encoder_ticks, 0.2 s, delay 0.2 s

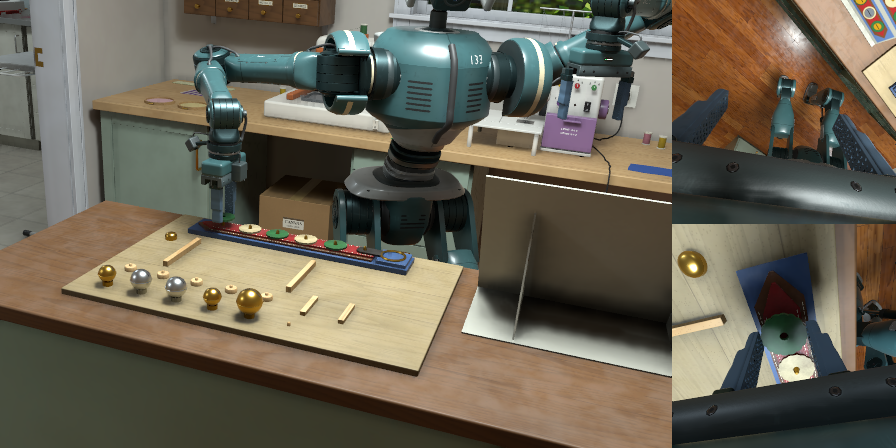R joints 95 129 -108 131 -102 82 -54, 170 -483 60, 0 0 -100, -85 53 0, 46. L joints -33 133 59 113 129 -90 56, 364 204 322, 0 0 -100, 0 -100 0, 110. Torso joints 381. Base. Camera 1588 -613 581, -90 24 -35, 23 97 6
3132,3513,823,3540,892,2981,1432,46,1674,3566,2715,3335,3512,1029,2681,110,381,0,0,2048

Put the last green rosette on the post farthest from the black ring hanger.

3127,3513,799,3534,876,2956,1430,36,1674,3566,2715,3335,3512,1029,2681,110,381,0,0,2048
